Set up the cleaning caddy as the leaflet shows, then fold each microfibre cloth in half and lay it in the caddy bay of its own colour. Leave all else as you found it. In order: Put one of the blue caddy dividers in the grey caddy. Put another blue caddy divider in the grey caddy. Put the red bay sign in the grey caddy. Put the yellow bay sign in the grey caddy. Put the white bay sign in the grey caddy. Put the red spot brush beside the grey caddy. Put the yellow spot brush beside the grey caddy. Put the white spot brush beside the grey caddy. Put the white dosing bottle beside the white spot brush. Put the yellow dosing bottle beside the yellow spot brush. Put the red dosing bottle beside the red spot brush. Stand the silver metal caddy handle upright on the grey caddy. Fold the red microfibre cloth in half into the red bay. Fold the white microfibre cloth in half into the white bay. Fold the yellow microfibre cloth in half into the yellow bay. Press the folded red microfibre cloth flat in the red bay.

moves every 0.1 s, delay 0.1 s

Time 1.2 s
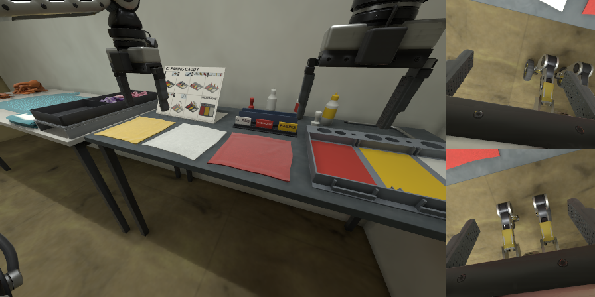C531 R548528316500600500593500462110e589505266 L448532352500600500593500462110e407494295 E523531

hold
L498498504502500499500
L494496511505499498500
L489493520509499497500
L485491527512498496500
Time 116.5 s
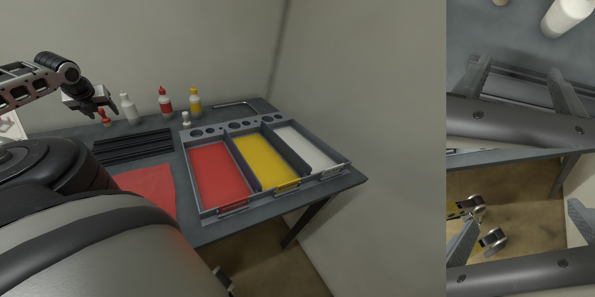C542 R587553268475584549589500546110e615537177 L384578381478584549591500541069e386536283 E542542

L460516529504493502500
L471511522503495501500
L484506516502497501500
L494502508
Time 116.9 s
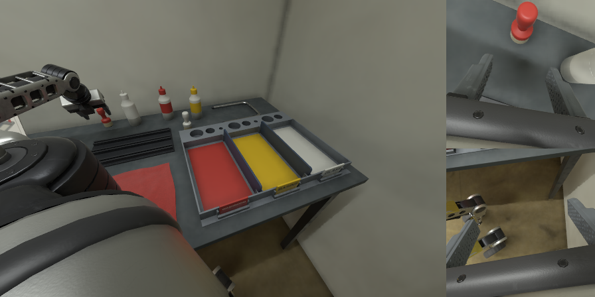C542 R587553267475584549589500546110e615537176 L367585392471581550587500549066e389537292 E542542

L499501503
hold
hold
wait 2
L499501504500500500503
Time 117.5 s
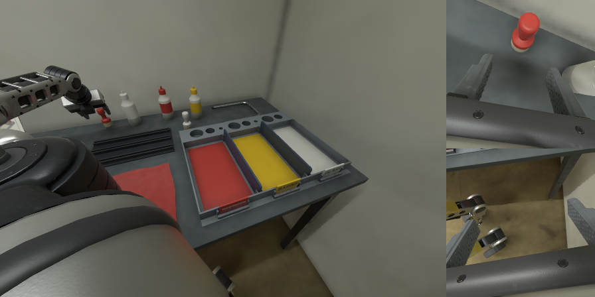C542 R587553267475584549589500546110e615537177 L366585394470581551586500550066e389537295 E542542

L496504509500500500493
L494507513
L493509516500500500496
L492509517
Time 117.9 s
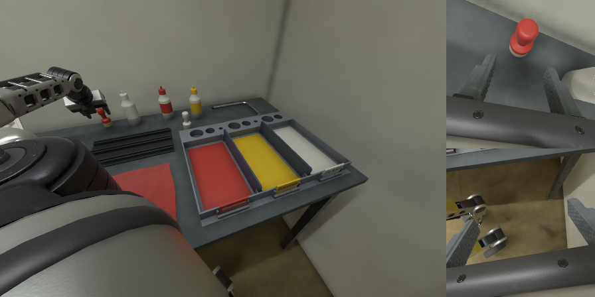C542 R587553268475584549589500546110e615537177 L364587398470581551586500550059e391537298 E542542

L491508518500500500496
L490507518
L491506518
L492503514
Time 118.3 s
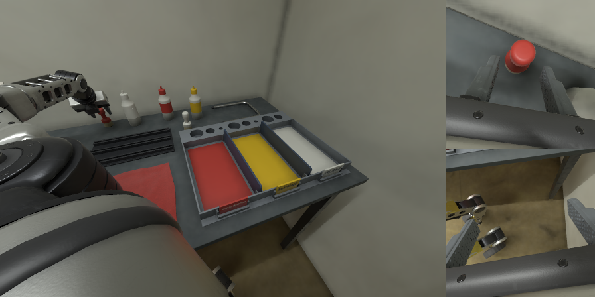C542 R587553268475584549589500546110e615537177 L360591405471581551586500550051e396538308 E542542

L495501509
L497500504
L499500501500500500503
L500500500
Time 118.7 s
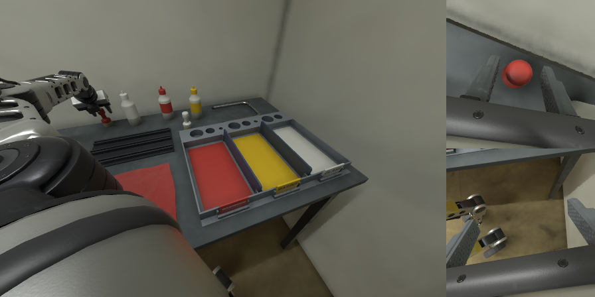C542 R587553267475584549589500546110e615537177 L358592410470581551586500550051e400538315 E542542

L500500500500499500496
hold
L500500500500500500500
hold
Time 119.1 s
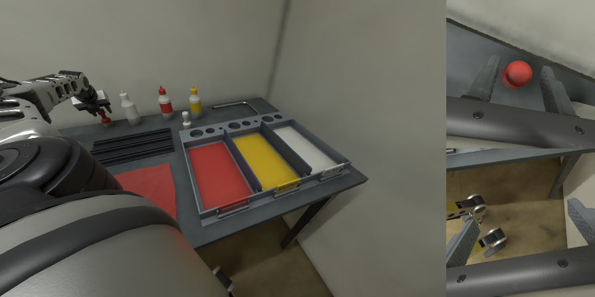C542 R587554267475584549589500546110e615537176 L358592410470581551586500551050e400538315 E542542

hold
L500500498500500500496
L500499496501500500490
L501498496
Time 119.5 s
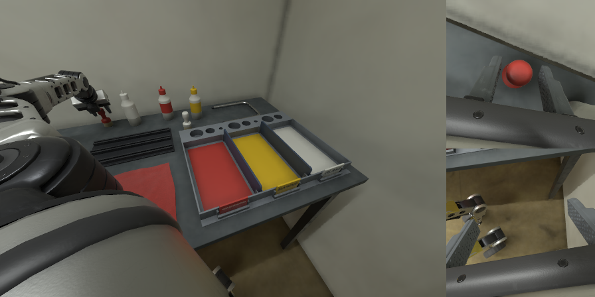C542 R587554267475584549589500546110e615537176 L358592409470581551586500551039e400538315 E542542

L502498496
hold
L500500499
hold
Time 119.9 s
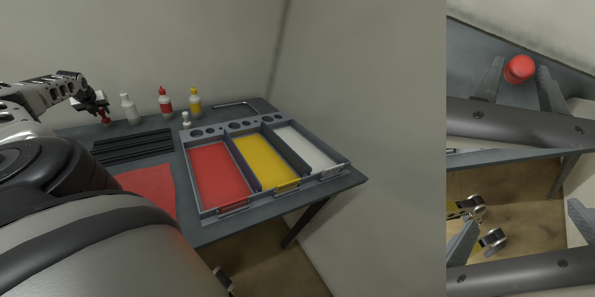C542 R587554268475584549589500546110e615537177 L358591408470580551586500551040e398538312 E542542

L500500500500500500493
hold
L500500500
hold
L500500500500500500491
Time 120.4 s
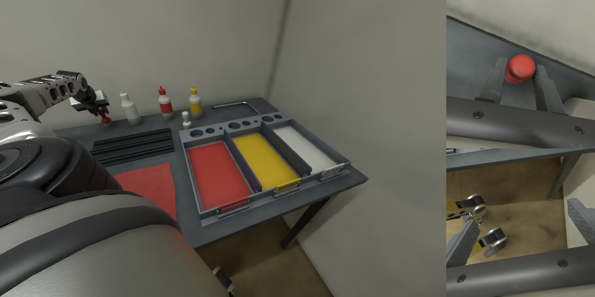C542 R587553268475584549589500546110e615537177 L358591408470580551586500551033e398538312 E542542

hold
hold
hold
L500500500500500500490
L500500500500500500490
